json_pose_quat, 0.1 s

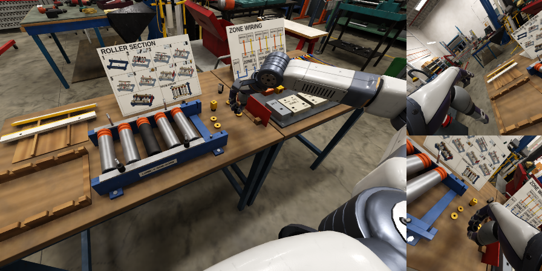R 539 -395 130, 0 0 -100, 100 0 0, 12, tips 15 33 124, 24 58 126, 6 61 125, -10 41 57, -22 41 52. L 441 395 374, 42 0 -91, -91 0 -42, 96, tips 15 12 123, 21 -106 124, 4 -106 125, -13 -107 122, -28 -104 102. Base. Camera 121 -37 543, 61 -31 -72, -45 -89 0
{"right": {"position": [0.539, -0.395, 0.130], "rotation": [0.001, 0.707, 0.707, -0.003], "gripper": 0.012, "thumb": [0.015, 0.033, 0.124], "index": [0.024, 0.058, 0.126], "middle": [0.006, 0.061, 0.125], "ring": [-0.010, 0.041, 0.057], "little": [-0.022, 0.041, 0.052]}, "left": {"position": [0.441, 0.395, 0.374], "rotation": [0.153, -0.690, 0.691, -0.153], "gripper": 0.096, "thumb": [0.015, 0.012, 0.123], "index": [0.021, -0.106, 0.124], "middle": [0.004, -0.106, 0.125], "ring": [-0.013, -0.107, 0.122], "little": [-0.028, -0.104, 0.102]}, "base": [0.000, 0.000, 0.000]}

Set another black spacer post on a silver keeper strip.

{"right": {"position": [0.555, -0.353, 0.151], "rotation": [0.000, 0.699, 0.715, 0.001], "gripper": 0.000, "thumb": [0.016, 0.041, 0.122], "index": [0.022, 0.053, 0.124], "middle": [0.006, 0.057, 0.124], "ring": [-0.010, 0.043, 0.056], "little": [-0.021, 0.041, 0.052]}, "base": [0.000, 0.000, 0.001]}
